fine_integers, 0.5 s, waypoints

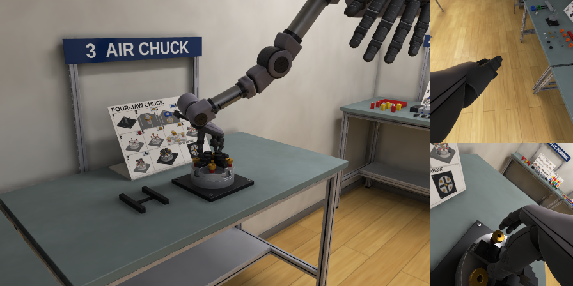R 399 -417 966, 0 -3 -100, -93 -35 1, 71, tips 13 11 126, 25 95 125, 5 98 125, -11 40 66, -27 38 59. L 445 330 1401, -6 -50 -87, -78 -52 35, 29, tips 55 -104 74, 30 -143 97, 5 -154 102, -20 -144 98, -44 -120 88. Base. Camera 926 776 1410, -40 -87 -30, -91 42 1
39856,-41726,96610,25643,-17690,290,7074,1346,1086,12552,2495,9549,12529,500,9771,12509,-1129,3998,6607,-2713,3801,5923,44540,32999,140058,23714,-11530,2344,2937,5517,-10393,7413,3028,-14301,9668,500,-15357,10208,-2006,-14427,9795,-4379,-11999,8817,0,0,0

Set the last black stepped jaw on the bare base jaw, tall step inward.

37481,-41535,99337,26271,-16824,271,9600,1596,-1281,12205,2438,9472,12551,500,9549,12503,-1146,4052,6578,-2720,3799,5932,44712,33083,140204,23727,-11545,2363,2915,5524,-10388,7415,3068,-14255,9748,500,-15327,10225,-1985,-14421,9818,-4382,-12214,8500,60,14,19
